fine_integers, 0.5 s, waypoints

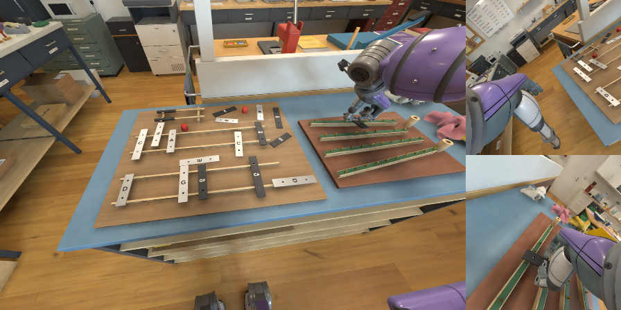R 532 -489 59, -1 2 -100, 0 -100 -2, 10, tips 18 29 107, 18 63 108, 6 45 63, -10 43 56. L 353 444 262, 0 0 -100, -100 0 0, 96, tips 15 12 123, 21 -106 124, 4 -106 125, -13 -107 122. Base. Head -8 52. Camera 171 -11 411, 61 -9 -79, -14 -99 0
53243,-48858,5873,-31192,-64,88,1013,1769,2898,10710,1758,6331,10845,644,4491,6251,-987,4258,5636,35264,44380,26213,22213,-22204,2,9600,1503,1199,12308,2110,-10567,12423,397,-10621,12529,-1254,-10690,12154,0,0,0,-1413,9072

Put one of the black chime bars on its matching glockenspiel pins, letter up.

52373,-62068,5473,-31192,-54,-17,0,1795,3685,10384,1894,5537,10485,644,4494,6242,-983,4168,5701,35235,44423,26158,22216,-22205,-5,9600,1502,1199,12308,2111,-10566,12423,396,-10620,12530,-1255,-10690,12154,-70,-33,0,-1415,9068
